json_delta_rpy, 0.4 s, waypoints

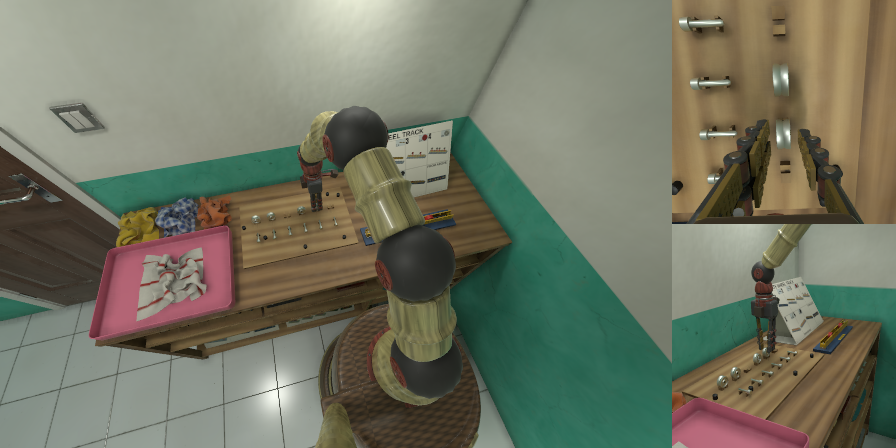R 676 101 61, 0 0 -100, 100 0 0, 32. Base. Camera 46 176 931, 50 -13 -86, -25 -97 0

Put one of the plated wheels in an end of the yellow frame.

{"arm": {"position": {"x": -0.1, "y": 0.2, "z": 0.0}, "rotation": {"roll": 0.0, "pitch": 0.1, "yaw": 0.0}, "grip": 0.06}, "base": {"forward": 0.0, "left": -0.1, "turn_left": 0.0}}
